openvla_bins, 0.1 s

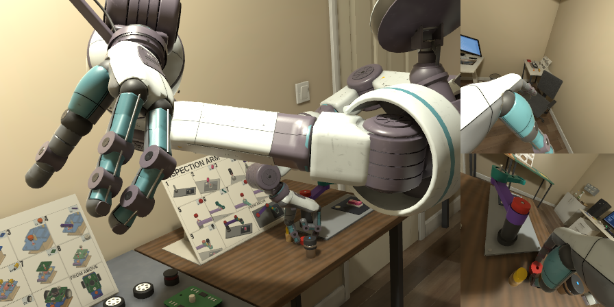R 231 256 1572, 11 96 27, 99 -13 8, 15, tips 21 33 153, 23 84 155, 9 54 87. L -142 29 457, -46 85 -26, -67 -13 73, 119, tips 21 14 152, 30 -130 154, 6 -130 154. Base. Camera 720, -10 -96 -27

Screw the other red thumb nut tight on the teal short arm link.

127 115 126 127 112 123 0 128 128 128 128 128 128 128 128 128 128 128 128 128 128 128 255 128 128 128 128 128 128 128 128 128 128 128 128
